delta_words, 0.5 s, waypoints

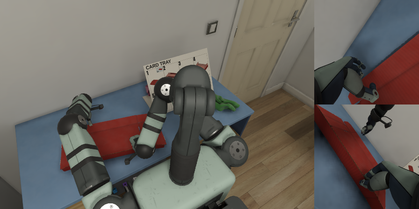R -103 857 553, -6 99 11, -44 -13 89, 0, tips 13 34 104, 14 43 105, 4 42 105, -11 40 101. L -355 863 722, 12 96 -25, 41 -28 -87, 30, tips 13 -10 92, 13 -69 93, 5 -37 63, -8 -33 55. Base. Camera 911, 0 71 71, 100 0 0

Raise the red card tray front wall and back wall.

R right 2 down 13 near 1 tipaway 2 tipleft 1t502520491i502486494m500496498r500498499 L right 2 down 1 near 5 tipnear 5 tipright 2 close 10t501494499i501507498m500500499r500499500 B500500500
